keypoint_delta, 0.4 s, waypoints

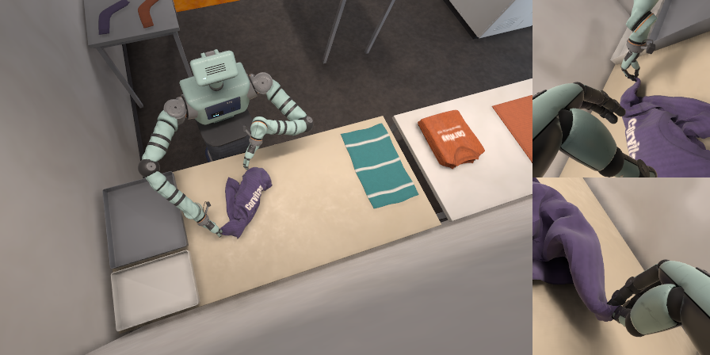R -217 1386 190, 19 97 -17, 71 -25 -66, 0, tips 10 43 100, 19 46 105, 3 44 103. L -58 1200 525, -5 99 -12, 35 13 93, 64, tips 13 -1 105, 18 -77 105, 4 -78 105. Base. Camera 1430, 2 94 34, 100 -3 0

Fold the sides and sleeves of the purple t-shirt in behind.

R500500500500501501500501501t506522487i496479488m501491495 L441544478499497510512507517t500496499i500504500m500503500
